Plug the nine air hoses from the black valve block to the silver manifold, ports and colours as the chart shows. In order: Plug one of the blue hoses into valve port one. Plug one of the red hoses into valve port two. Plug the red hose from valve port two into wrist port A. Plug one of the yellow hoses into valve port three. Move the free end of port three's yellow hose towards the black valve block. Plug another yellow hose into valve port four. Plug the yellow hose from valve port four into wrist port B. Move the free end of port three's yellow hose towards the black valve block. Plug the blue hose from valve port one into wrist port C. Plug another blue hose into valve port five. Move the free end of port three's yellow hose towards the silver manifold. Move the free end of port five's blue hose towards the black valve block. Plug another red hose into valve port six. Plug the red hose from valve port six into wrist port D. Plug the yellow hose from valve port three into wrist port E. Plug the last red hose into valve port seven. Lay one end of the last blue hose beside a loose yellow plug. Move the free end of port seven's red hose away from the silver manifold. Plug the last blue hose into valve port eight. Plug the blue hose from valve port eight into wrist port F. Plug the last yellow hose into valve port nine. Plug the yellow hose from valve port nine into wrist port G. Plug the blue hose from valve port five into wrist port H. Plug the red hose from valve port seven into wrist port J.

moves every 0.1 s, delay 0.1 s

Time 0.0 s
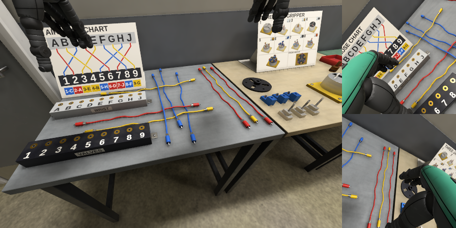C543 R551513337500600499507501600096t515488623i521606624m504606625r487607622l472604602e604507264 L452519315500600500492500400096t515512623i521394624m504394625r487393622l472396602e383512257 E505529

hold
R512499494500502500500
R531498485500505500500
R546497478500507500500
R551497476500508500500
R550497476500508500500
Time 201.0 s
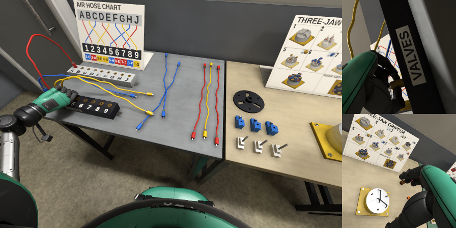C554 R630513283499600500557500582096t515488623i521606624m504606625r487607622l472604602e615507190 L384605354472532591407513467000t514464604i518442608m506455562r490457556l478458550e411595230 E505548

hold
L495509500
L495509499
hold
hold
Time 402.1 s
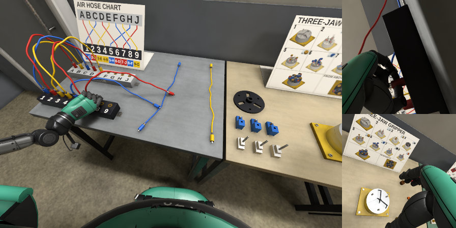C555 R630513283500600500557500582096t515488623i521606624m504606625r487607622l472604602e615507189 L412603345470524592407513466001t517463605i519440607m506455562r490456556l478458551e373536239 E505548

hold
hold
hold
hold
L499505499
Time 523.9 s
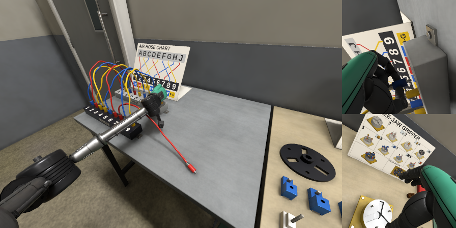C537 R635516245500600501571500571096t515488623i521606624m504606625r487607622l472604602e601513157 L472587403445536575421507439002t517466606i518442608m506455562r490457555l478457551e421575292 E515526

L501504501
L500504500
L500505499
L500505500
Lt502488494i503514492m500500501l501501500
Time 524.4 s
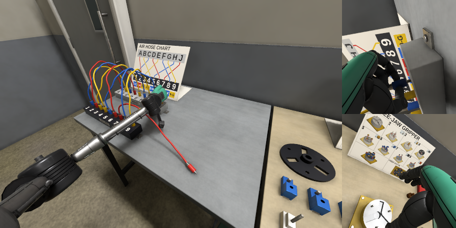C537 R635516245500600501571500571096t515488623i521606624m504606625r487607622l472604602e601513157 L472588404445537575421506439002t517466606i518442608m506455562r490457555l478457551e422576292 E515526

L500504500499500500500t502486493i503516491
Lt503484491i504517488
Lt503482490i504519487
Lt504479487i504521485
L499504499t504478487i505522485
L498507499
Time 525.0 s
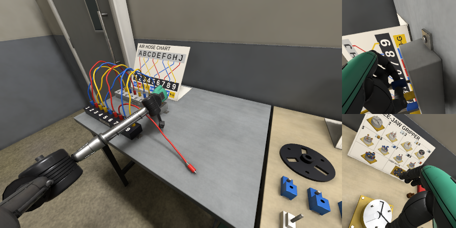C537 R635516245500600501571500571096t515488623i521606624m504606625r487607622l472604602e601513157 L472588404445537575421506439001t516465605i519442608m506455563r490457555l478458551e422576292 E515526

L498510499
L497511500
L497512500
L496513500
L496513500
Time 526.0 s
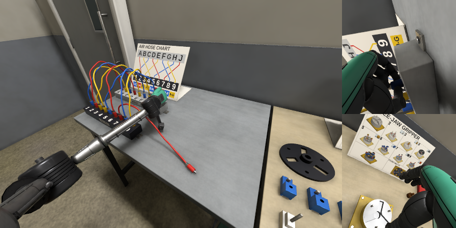C537 R635516245500600501571500571096t515488623i521606624m504606625r487607622l472604602e601513157 L472590404445537575421507439000t515464605i518441608m506455563r490457555l478458551e421576292 E515526

hold
L499505499
L501501500e500496503
L501499500
L500497500
hold
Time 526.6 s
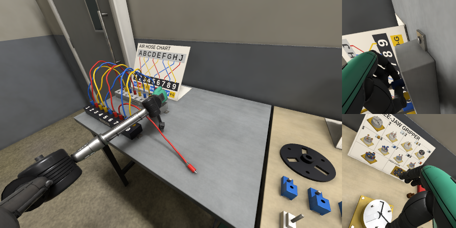C537 R635516245500600501571500571096t515488623i521606624m504606625r487607622l472604602e601513157 L472590403445538574421506439001t516464605i518442608m506455563r490457555l478458551e422575292 E515526

Lt504480487i505522485
Lt503484491i504518489m500499499r499499500l500499500
Lt502486492i503517490
Lt502483490i504519488
L500499500t501491496i502510495
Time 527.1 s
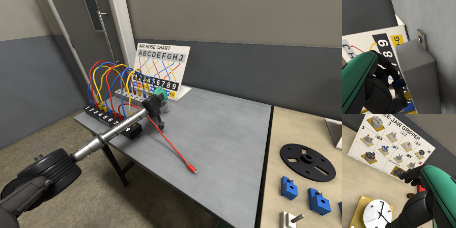C537 R635516245500600501571500571096t515488623i521606624m504606625r487607622l472604602e601513157 L472590403445537574421505439002t517465606i519442609m506454562r489456555l478457551e422575292 E515526

L500500500t500499500i499500500m500501501r501501500l500501500
L500501499t500501500i499499500
Lt500501500i499499500
Lt500502499i500499499
Lt500503500i500498499
L502499497t500508500i499492498m500501504r500501504l501501503
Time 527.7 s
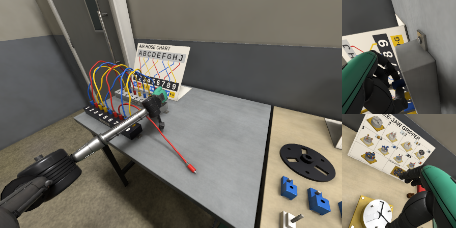C537 R635516245500600501571500571096t515488623i521606624m504606625r487607622l472604602e601513157 L472590403445537574421506439006t517468606i518439609m506455563r490457555l477458551e422575292 E515526

L507496490i499492499m500501506
L511493486t500503500i499495499m500500506r500502507l501502506
L511489485i500499500m500500506l500501503
L510486487i500501500m500500506r499500504
L508484489r500500502l500500502
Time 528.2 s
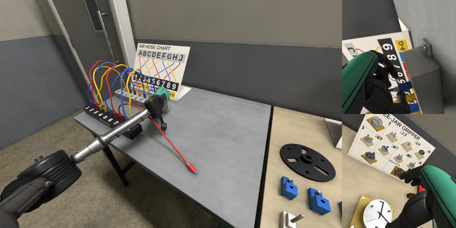C537 R635516245500600501571500571096t515488623i521606624m504606625r487607622l472604602e601513157 L477586398445537575421506439014t517473606i517432607m506456572r490460563l478460556e421576292 E515526

L508483490r500500502
L508482490r500500502
L514479486495500496500r500500502l501500502
L524474477487499490500
L532471469480499485500
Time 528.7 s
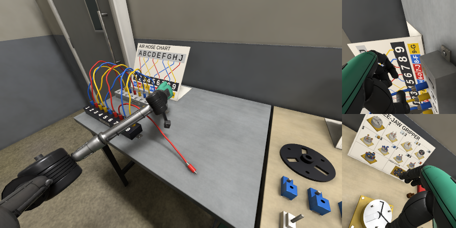C537 R635516245500600501571500571096t515488623i521606624m504606625r487607622l472604602e601513157 L482577392446542573421506438013t517473606i517433608m506456574r490459566l479461559e424574294 E515526

L536472464476500484500
L532478460476500483500
L527485454476500483500
L521494449476500483500e513503501
L516501445476500483500
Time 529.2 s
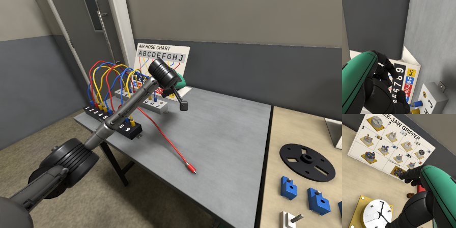C537 R635516245500600501571500571096t515488623i521606624m504606625r487607622l472604602e601513157 L498568371464580548423504436013t517473606i517433608m506456574r490459566l479461559e434572298 E515526

L513506444476499482500
L512508443476499482500
L512508443476500482500
L511508442476500483500
L511510442476500482500e493518483
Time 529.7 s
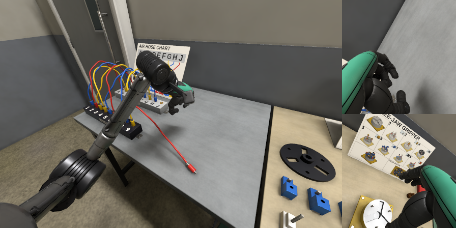C537 R635516245500600501571500571096t515488623i521606624m504606625r487607622l472604602e601513157 L507572338495600508424502435013t517473606i517433608m506456574r490459566l479461559e438582291 E515526

L510512442476500482500e480515482
L504519443476500482500e477523472
L497527445476500482500e479534455
L491533453480500485500e478535445
L488532463486500490500
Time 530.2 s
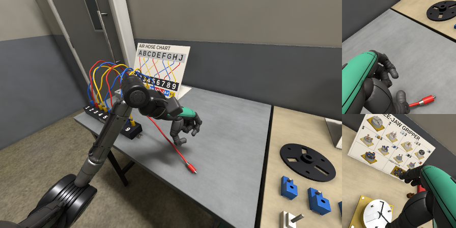C537 R635516245500600501571500571096t515488623i521606624m504606625r487607622l472604602e601513157 L509580311522594474424500435013t517473606i517433608m506456574r490459566l479461559e427595274 E515526

L490525475492500494500
L495513488
L499504497
hold
hold
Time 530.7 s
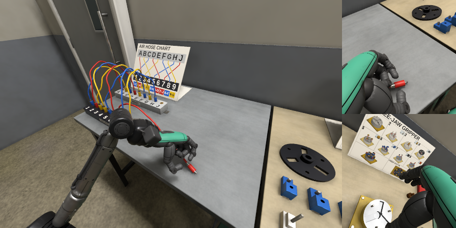C537 R635516245500600501571500571096t515488623i521606624m504606625r487607622l472604602e601513157 L507588303529589465424500435013t517473606i517433608m506456574r490459566l479461559e423599264 E515526

hold
hold
L507514507500499500500
L514526513
L515531513500499500500
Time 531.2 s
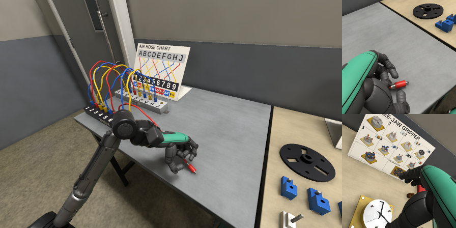C537 R635516245500600501571500571096t515488623i521606624m504606625r487607622l472604602e601513157 L509593305529589465424499435013t517473606i517433608m506456574r490459566l479461559e424600263 E515526

L510526509
L504522504
L501516501
L500510500
hold
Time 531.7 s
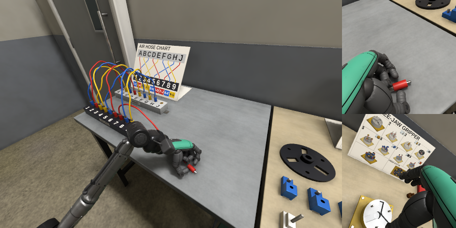C537 R635516245500600501571500571096t515488623i521606624m504606625r487607622l472604602e601513157 L512603308530589465424500434013t517473606i517433608m506456574r490459566l479461559e424601260 E515526

hold
hold
hold
L500501499
L500502500
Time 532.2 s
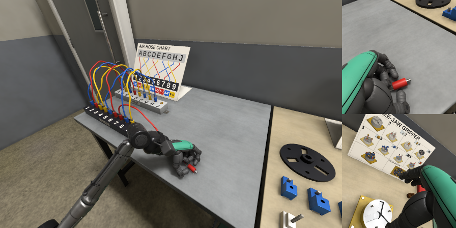C537 R635516245500600501571500571096t515488623i521606624m504606625r487607622l472604602e601513157 L512604307530589466425500434013t517473606i517433608m506456574r490459566l479461559e424601260 E515526

L500502500
Lm499500501
hold
hold
Lt500496500i500505500m500500501
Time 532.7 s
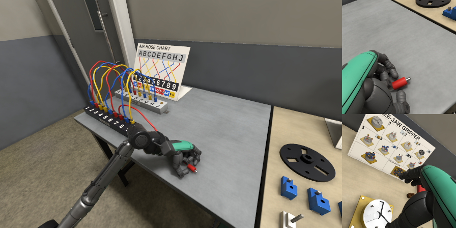C537 R635516245500600501571500571096t515488623i521606624m504606625r487607622l472604602e601513157 L512604308530589466425500434013t517473606i517433608m506457573r490459566l479461559e424601260 E515526

hold
hold
Lt500498500i500505500
Li500505500
Lt500498500
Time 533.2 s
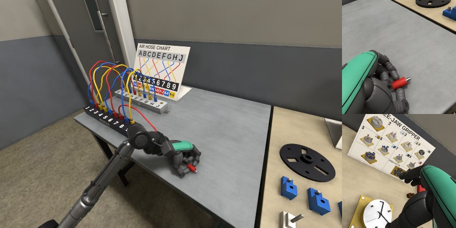C537 R635516245500600501571500571096t515488623i521606624m504606625r487607622l472604602e601513157 L512604308530589466425500434005t517468606i518440608m506457573r490459566l479461559e423601260 E515526

Lt500497500i500505500
Lt500497500i500501500
Lt501493497i502508496m500500499r500500499l500500499
Lt502485492i503515490m500500497r500500497l500500497
Lt503479487i505521485
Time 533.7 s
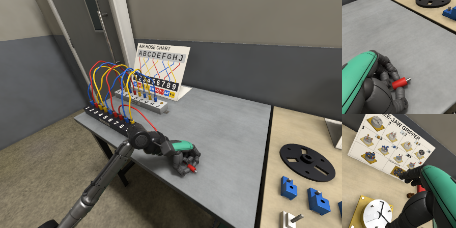C537 R635516245500600501571500571096t515488623i521606624m504606625r487607622l472604602e601513157 L512604307529589466425500434001t518466606i520442607m506457572r490459564l479461557e423601260 E515526

Lt502483490i502516489m500500497r500500497
L500492500t502486493i502514492m501500497r500500497l501499498
L500478500t502488494i502513493m501500497l501499498
L500474500t501491496i501510495m500500497r500500497l501499498
L500484500m500500497r500500497l500500498
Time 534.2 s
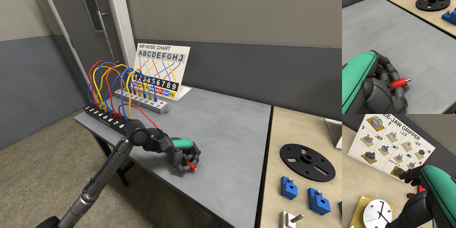C537 R635516245500600501571500571096t515488623i521606624m504606625r487607622l472604602e601513157 L512598308530589466425500434001t517466606i518442607m507457567r490459561l479460555e425600263 E515526

Lm500500497l500500498
Lm500500497r500499497l500500498
hold
hold
Lt502490495m500499499r499499499l500499499
hold
